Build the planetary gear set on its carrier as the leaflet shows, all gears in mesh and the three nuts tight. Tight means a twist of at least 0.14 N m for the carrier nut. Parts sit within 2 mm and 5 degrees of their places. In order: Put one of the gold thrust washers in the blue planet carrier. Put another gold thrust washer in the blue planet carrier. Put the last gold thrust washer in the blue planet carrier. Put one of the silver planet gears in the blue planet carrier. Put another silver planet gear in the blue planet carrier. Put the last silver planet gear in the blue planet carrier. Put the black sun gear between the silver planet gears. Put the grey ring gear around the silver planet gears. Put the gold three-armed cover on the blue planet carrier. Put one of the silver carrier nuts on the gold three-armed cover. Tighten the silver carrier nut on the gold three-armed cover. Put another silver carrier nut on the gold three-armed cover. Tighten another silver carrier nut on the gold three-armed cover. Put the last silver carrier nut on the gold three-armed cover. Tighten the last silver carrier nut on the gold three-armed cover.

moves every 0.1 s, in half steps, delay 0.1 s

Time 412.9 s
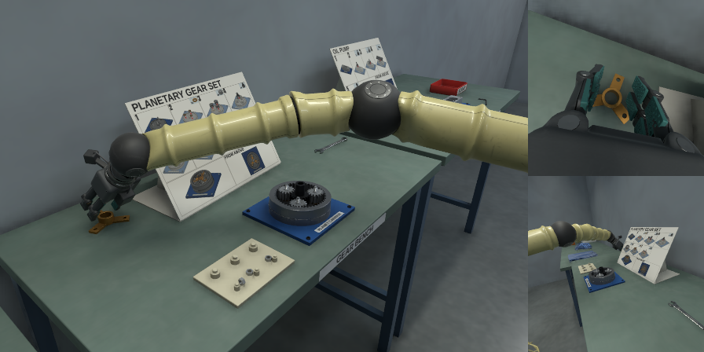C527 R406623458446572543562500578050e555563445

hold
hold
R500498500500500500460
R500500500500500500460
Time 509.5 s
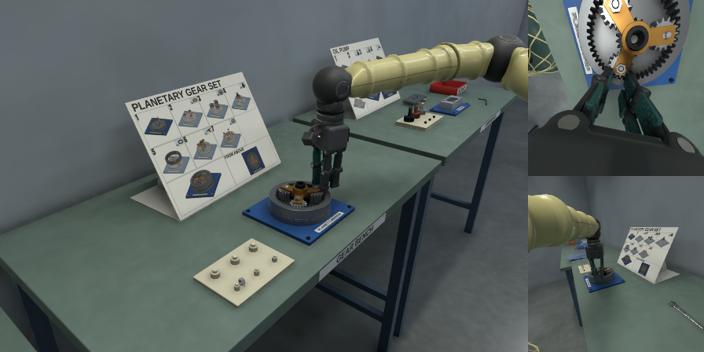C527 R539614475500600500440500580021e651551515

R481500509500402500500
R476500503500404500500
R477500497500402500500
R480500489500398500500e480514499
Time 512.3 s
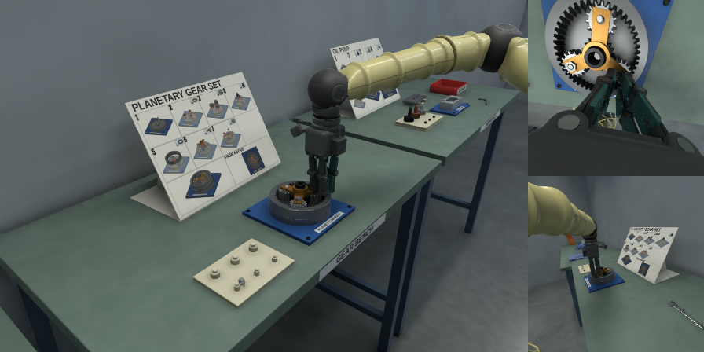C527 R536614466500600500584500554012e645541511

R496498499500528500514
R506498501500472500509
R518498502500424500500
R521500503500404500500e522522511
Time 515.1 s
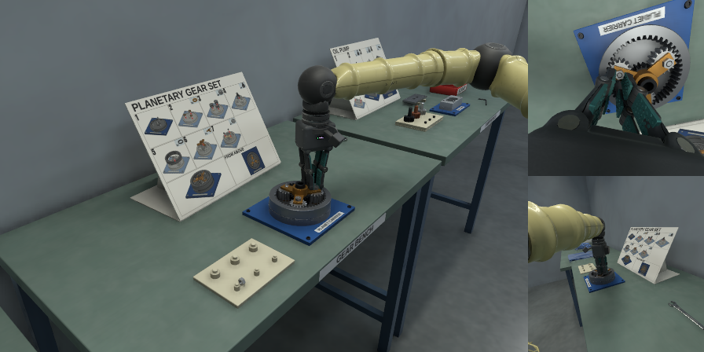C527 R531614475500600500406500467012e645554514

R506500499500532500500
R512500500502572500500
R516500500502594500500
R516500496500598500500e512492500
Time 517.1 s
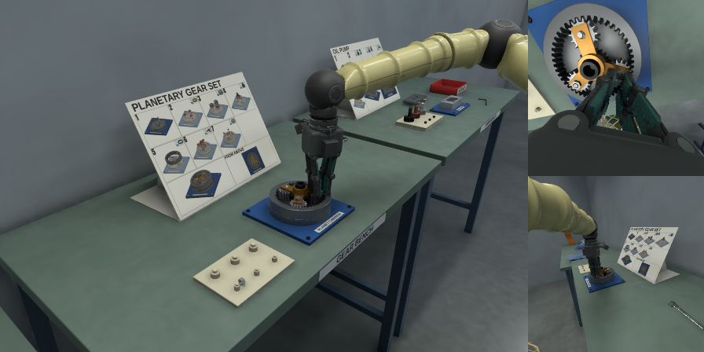C527 R534614466500600500597500522012e644540510

hold
hold
R496498501500526500500
R492498501500544500500
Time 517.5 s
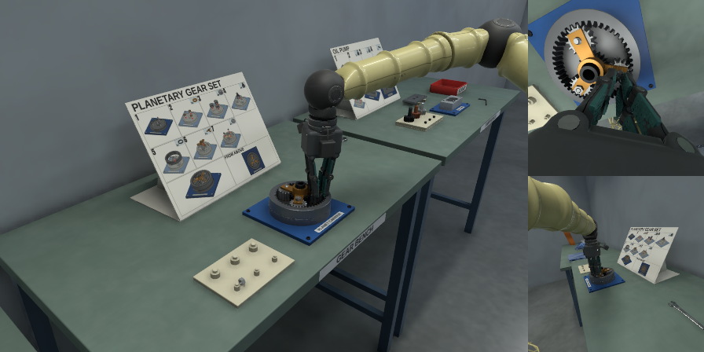C527 R534614466500600500598500520012e644540510

R494498501502532500500
R498498502502514500500
hold
hold
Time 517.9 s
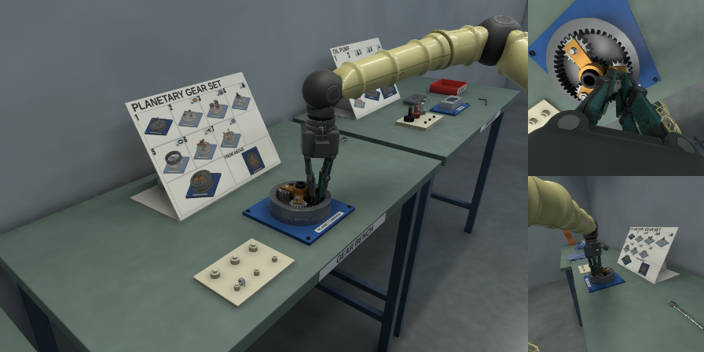C527 R533614465500600500600500500012e643538509

R500498502500502500515
R500498502500502500506
hold
hold
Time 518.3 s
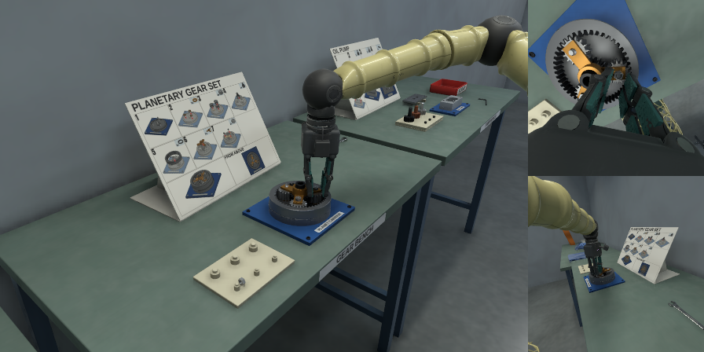C527 R533614466500600500600500499018e643538510

hold
R500500498
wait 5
R500500498
hold
R500498498
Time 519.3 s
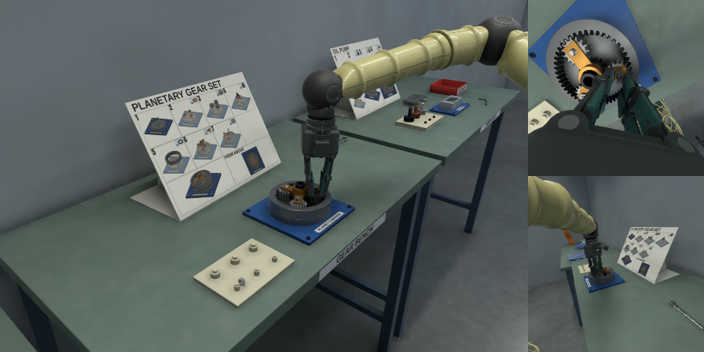C527 R533614466500600500600500499018e643538509

hold
R500496498
R500484498
R498468498500498500500
R490462487502488500500
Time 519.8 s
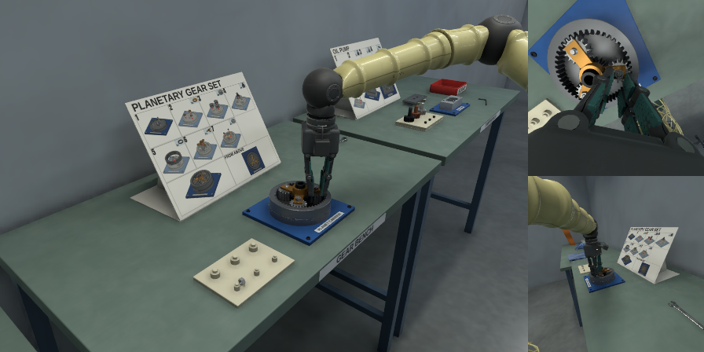C527 R533612465500600500600500499018e643536509

R482464470504476499500
R469470450504458501500e457490484
R459476433504440501514e443492480
R454484426506432501500e432494475
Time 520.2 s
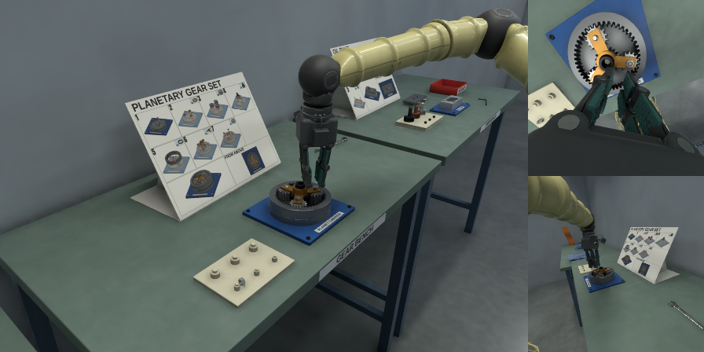C527 R528604457499600503597500524018e634533505

R451490420506430503500
R450494418505428505500
R453496420503428506500
R451498420503430506500
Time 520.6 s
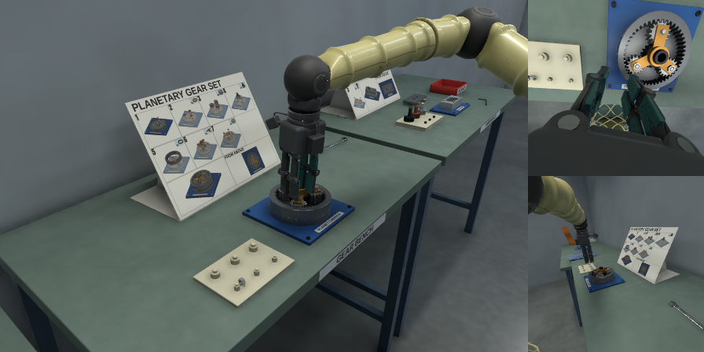C527 R517602440495600506571500571032e620533499

R450504418503428508500e440516474
R450506418501428508500e442522476
R453508420501428508500e442526476
R453512420499430508500
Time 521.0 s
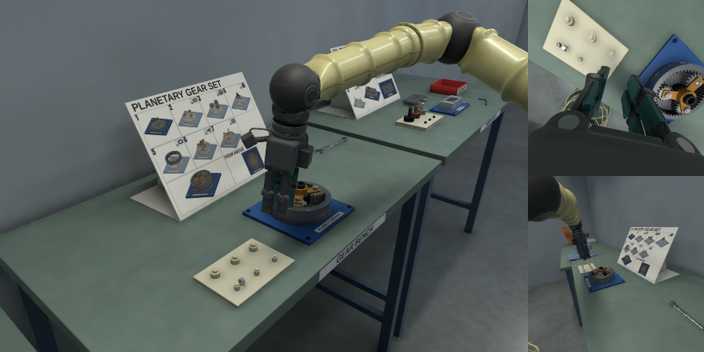C527 R507603425488599504530500596032e609535495

R451516420499428508500
R451522420497428508500
R453526420495430509500
R457536425497436506500
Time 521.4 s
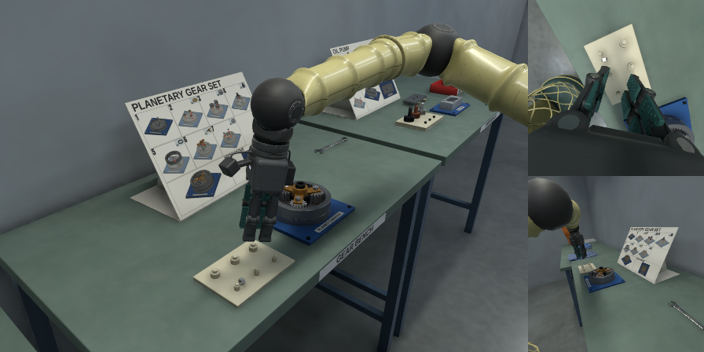C527 R496606407483598496475500597032e596541488

R461544437497442506500e450558475
R474546457497460505500
R487544480496480503500
R497524492
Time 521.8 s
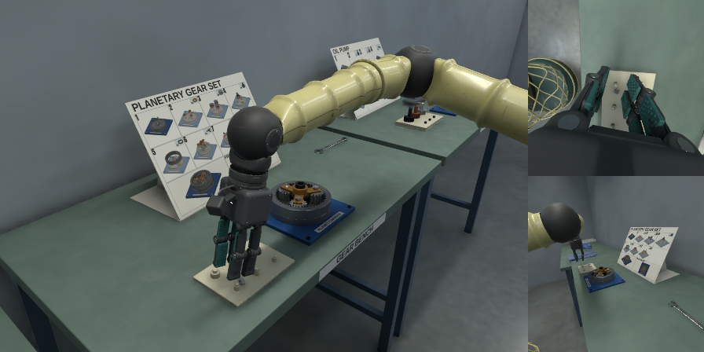C527 R488616393484598486436500577032e585554482

hold
R500500500
R500500500500500500500
R500502500
R502506498500496500500
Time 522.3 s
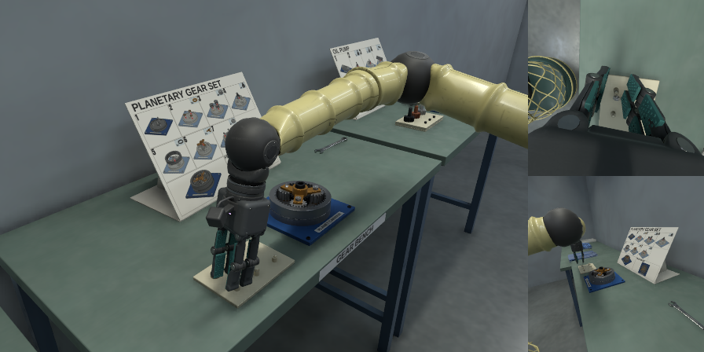C527 R487618393483598485435501576032e585554482

R506512497500494502500
R506516497
R504516499500498500500
R502516500
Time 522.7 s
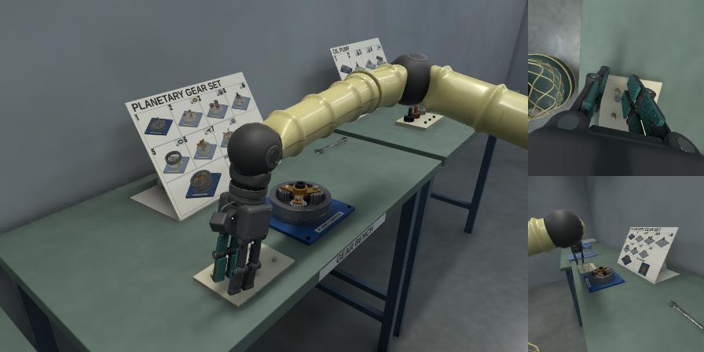C527 R488621392483597485433500574032e585556483

R500514500
R502506502
R507500505
R509498507
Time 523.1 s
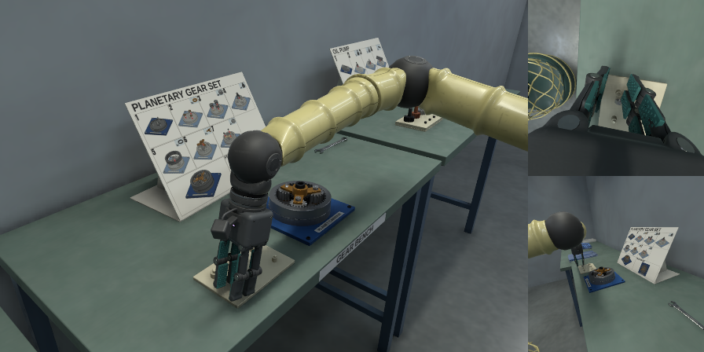C527 R488623392483597485433500574032e585557483

R507496507
R507490509
R507486509502498500500
R505484509505496495500
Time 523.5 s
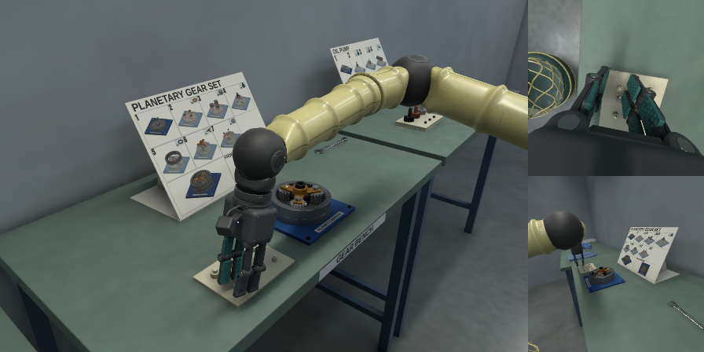C527 R490622394483597485433500574032e587556485

R499488508511492488500
R493494507516488484500
R491496507518486483500
R493496507516488486500
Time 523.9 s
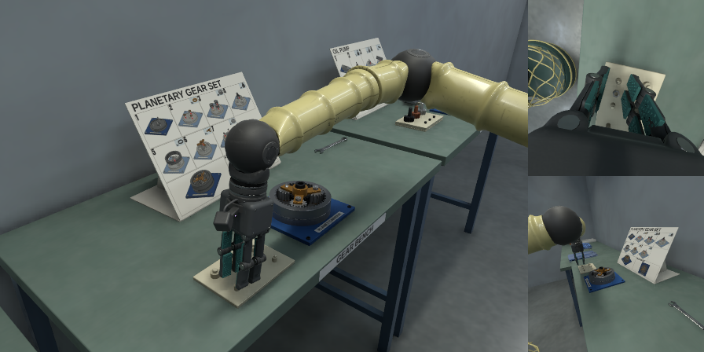C527 R490620396491599491428500570032e584553481

R495498505513492488500
R498500502
hold
hold
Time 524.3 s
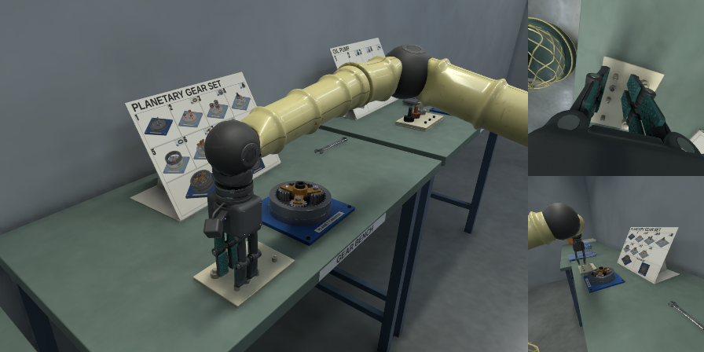C527 R489619397500600499424500565032e579550476

hold
R500510500502498500488
R502520500
R502528500
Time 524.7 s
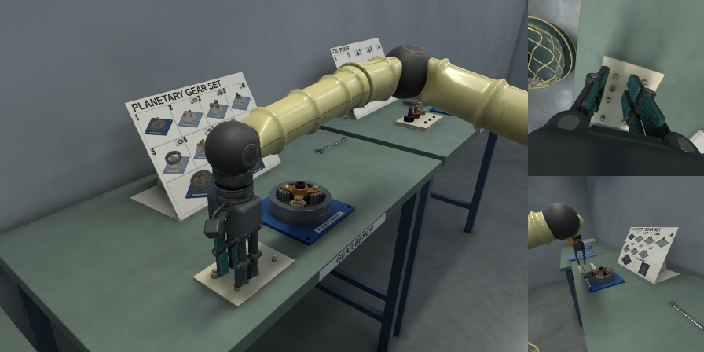C527 R489621397500600500424500565029e579550476

R502530500
R502524500
R500514500
hold
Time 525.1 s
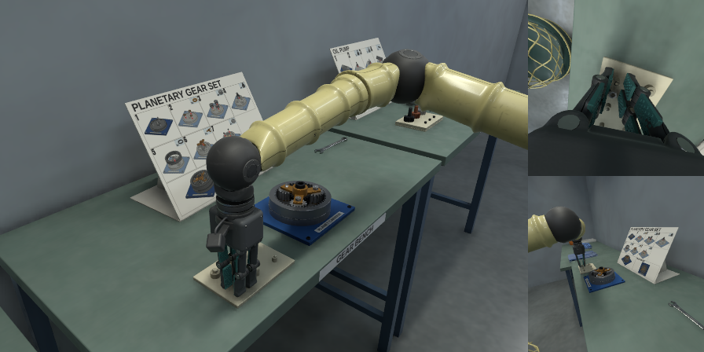C527 R490627398500600500424500564020e579553476

R500502500
R500500500500500500480
hold
hold
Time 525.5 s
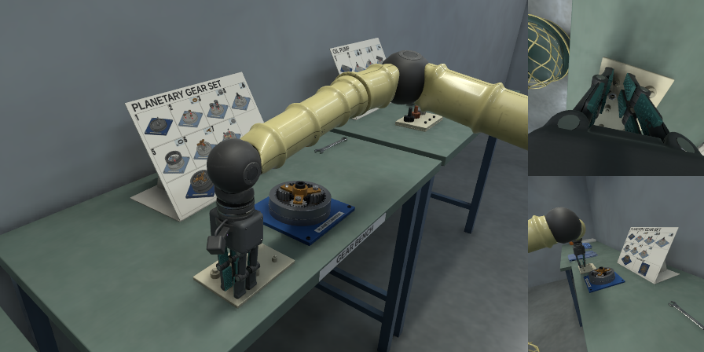C527 R490627398500600500424500565017e579553476

hold
hold
hold
R500480500
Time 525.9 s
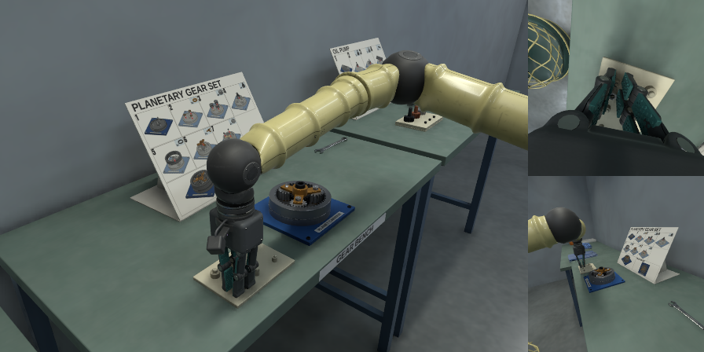C527 R490627398500600500424500565013e579553476

R500460502
R506440517500498500500e515478510
R513432539500496500500
R521436564500494500500
